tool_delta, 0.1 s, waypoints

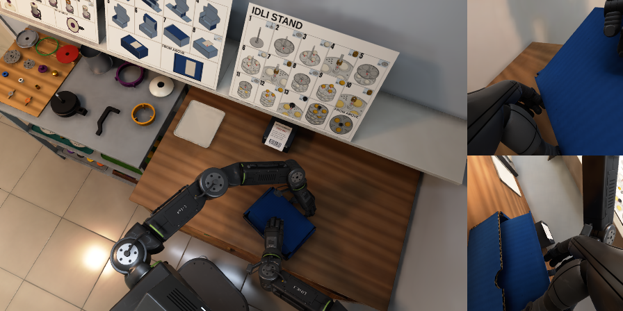R 145 1215 178, 32 88 36, -11 -34 93, 72, tips 14 -3 105, 17 81 105, 3 81 105, -11 77 103, -23 78 90. L 246 1260 269, -10 99 -10, -74 -1 67, 58, tips 12 -4 105, 17 -75 106, 3 -75 105, -11 -76 102, -23 -78 91. Base. Camera 2122, 0 93 36, 100 0 0

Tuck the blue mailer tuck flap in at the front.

R501498503500499499499t498501500i501499500m500500500r500500500l500501500 L499499499500500500499t500499500i500501500m500500500r500500500l500500500 B500500500
